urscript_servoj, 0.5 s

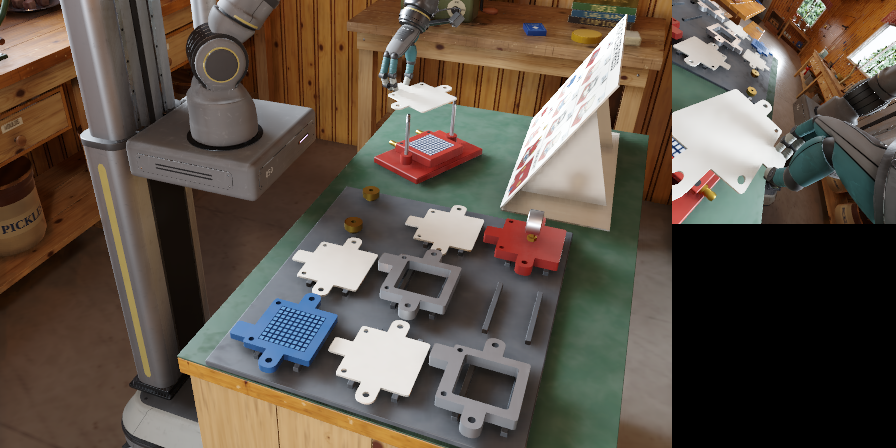R joints -40 34 12 84 -17 99 172, 342 240 141, 5 -4 -100, -45 -89 1, 23, tips 14 21 105, 18 56 105, 4 56 105. Torso joints 581. Base. Camera 720 -1025 657, -32 77 -55, 93 38 -1
servoj([-0.6896, 0.5976, 0.2068, 1.4622, -0.2899, 1.7363, 3.0037])
rq_move(183)
set_thumb([0.014, 0.021, 0.105])
set_index([0.018, 0.056, 0.105])
set_middle([0.004, 0.056, 0.105])
set_torso([0.581])
set_base([0.000, 0.000, 0.0000])

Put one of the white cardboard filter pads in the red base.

servoj([-0.7115, 0.6292, 0.1344, 1.4243, -0.3111, 1.7319, 2.9654])
rq_move(229)
set_thumb([0.014, 0.036, 0.101])
set_index([0.017, 0.047, 0.103])
set_middle([0.004, 0.052, 0.104])
